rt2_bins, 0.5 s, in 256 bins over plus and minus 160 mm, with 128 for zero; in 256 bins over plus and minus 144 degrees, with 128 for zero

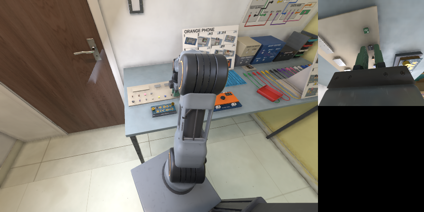R 433 -208 26, 0 0 -100, -97 24 0, 19. Base. Head -27 51. Camera 8 131 545, 56 -29 -77, -46 -89 0

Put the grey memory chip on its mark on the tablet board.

0 127 129 127 128 128 128 204 128 128 128 128 128
